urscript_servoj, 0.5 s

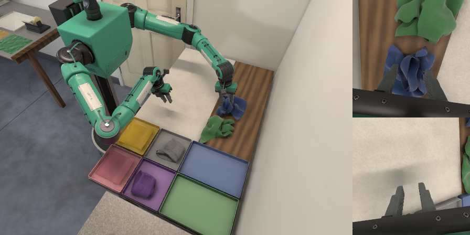R joints 72 33 -85 126 55 -88 0, 483 -55 120, 34 12 -93, 94 0 34, 28. L joints 80 13 -79 58 67 -81 -46, 796 85 127, 24 0 -97, -97 0 -24, 50. Torso joints 615. Base. Camera 877 -777 1013, -26 56 -79, 91 42 0
servoj([1.2560, 0.5702, -1.4801, 2.1978, 0.9552, -1.5435, -0.0042]) # right
rq_move(189) # right
servoj([1.3880, 0.2356, -1.3805, 1.0109, 1.1706, -1.4199, -0.8039]) # left
rq_move(139) # left
set_torso([0.615])
set_base([0.000, 0.000, 0.0000])

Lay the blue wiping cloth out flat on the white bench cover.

servoj([1.3680, 0.2350, -1.3824, 0.9902, 1.1613, -1.3967, -0.8197]) # left
rq_move(123) # left
set_base([0.000, 0.000, 0.0002])
